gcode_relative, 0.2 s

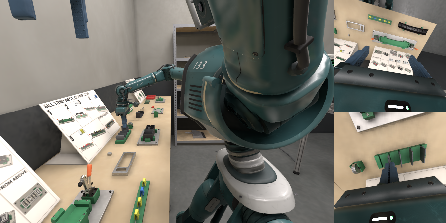R 473 -397 65, 0 1 -100, 0 100 1, 2. L 359 211 456, 0 0 -100, 0 100 0, 110. Base. Camera 193 468 386, 3 -96 -27, -100 -2 -2

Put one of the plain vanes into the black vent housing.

T1 G91 G1 X-1.4 Y0.1 Z7.5 A0.0 B0.0 C0.0 S3.9
